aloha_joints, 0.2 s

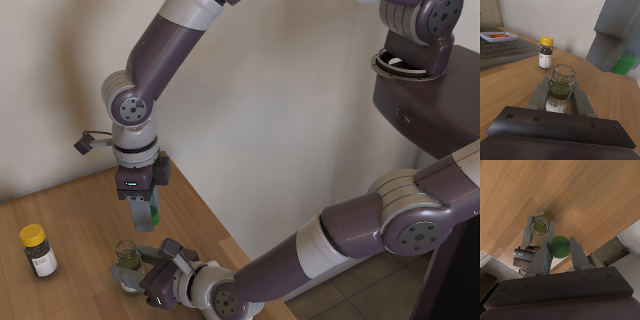R joints 7 59 6 73 0 42 -153, 563 -250 137, 1 0 -100, -56 -83 0, 38. L joints -28 111 2 21 131 42 34, 614 -235 59, 50 -84 -20, -86 -51 0, 42. Torso joints 907. Camera 711 320 674, -40 -69 -60, -86 51 -1
[-0.490, 1.937, 0.036, 0.368, 2.278, 0.739, 0.592, 0.45, 0.121, 1.029, 0.102, 1.271, 0.002, 0.731, -2.670, 0.41, 0.907]

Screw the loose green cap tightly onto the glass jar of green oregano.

[-0.490, 1.950, 0.022, 0.362, 2.272, 0.734, 0.600, 0.34, 0.121, 1.030, 0.102, 1.270, 0.002, 0.732, -2.670, 0.00, 0.907]
